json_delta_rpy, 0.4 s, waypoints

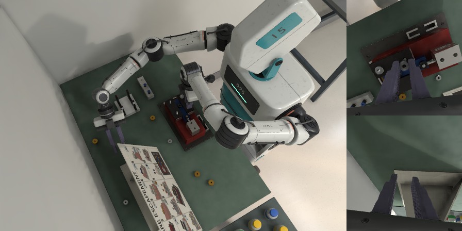R 650 -133 888, 12 66 -74, -98 19 0, 30. L 287 -137 968, 0 0 -100, 27 96 0, 18. Base. Camera 633 356 2118, -20 -37 -91, -87 50 -1

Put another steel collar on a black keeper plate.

{"right": {"position": {"x": -0.5, "y": 0.3, "z": -2.8}, "rotation": {"roll": -0.1, "pitch": -0.2, "yaw": 0.0}}, "left": {"position": {"x": -0.8, "y": 1.2, "z": -2.6}, "grip": 0.00}, "base": {"forward": 0.2, "left": 0.0, "turn_left": 0.0}}
